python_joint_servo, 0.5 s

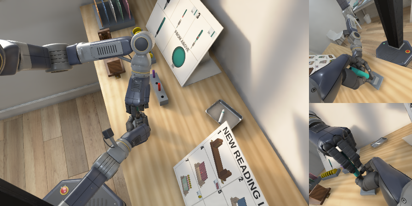R joints -32 16 -28 58 31 2 55, 403 272 848, -7 94 -34, 100 7 0, 1, tips 17 35 124, 16 58 125, 6 45 62, -10 43 56, -22 42 51. L joints 62 44 -66 80 77 -106 -97, 405 268 903, 0 0 -100, 31 95 0, 15, tips 15 -32 124, 23 -61 124, 5 -62 125, -10 -43 56, -22 -41 51. Torso joints 650. Base. Camera 484 -205 1666, -1 54 -84, 100 -7 -6
right.servo_j([-0.558, 0.288, -0.482, 1.008, 0.545, 0.031, 0.952])
right.gripper.move(0.001)
right.move_thumb(0.017, 0.035, 0.124)
right.move_index(0.016, 0.058, 0.125)
right.move_middle(0.006, 0.045, 0.062)
right.move_ring(-0.010, 0.043, 0.056)
right.move_little(-0.022, 0.042, 0.051)
left.servo_j([1.079, 0.772, -1.144, 1.392, 1.348, -1.853, -1.687])
left.gripper.move(0.015)
left.move_thumb(0.015, -0.032, 0.124)
left.move_index(0.023, -0.061, 0.124)
left.move_middle(0.005, -0.062, 0.125)
left.move_ring(-0.010, -0.043, 0.056)
left.move_little(-0.022, -0.041, 0.051)
torso.move(0.650)
base.move(0.000, 0.000, 0.000)

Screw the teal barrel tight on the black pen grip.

right.servo_j([-0.538, 0.281, -0.498, 1.019, 0.543, 0.026, 0.955])
right.gripper.move(0.000)
right.move_thumb(0.019, 0.065, 0.110)
right.move_index(0.022, 0.028, 0.109)
right.move_ring(-0.010, 0.043, 0.055)
left.servo_j([1.425, 0.468, -1.173, 1.737, 1.040, -1.601, -1.056])
left.gripper.move(0.029)
left.move_thumb(0.014, -0.025, 0.124)
left.move_index(0.024, -0.068, 0.125)
left.move_middle(0.006, -0.069, 0.125)
left.move_ring(-0.010, -0.041, 0.063)
left.move_little(-0.021, -0.039, 0.057)
